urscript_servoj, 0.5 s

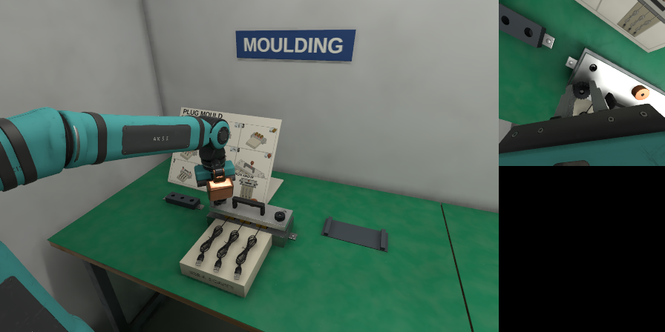R joints 29 -13 121 0 72 131, 454 -215 881, 0 0 -100, 35 -94 0, 28. Base. Camera -230 -384 1382, 87 9 -48, 8 -100 -3
servoj([0.5007, -0.2268, 2.1063, -0.0005, 1.2592, 2.2815])
rq_move(191)
set_base([0.000, 0.000, 0.0000])

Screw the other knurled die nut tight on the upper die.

servoj([0.5009, -0.2260, 2.1058, -0.0013, 1.2608, 2.9365])
rq_move(255)
set_base([0.000, 0.000, -0.0001])
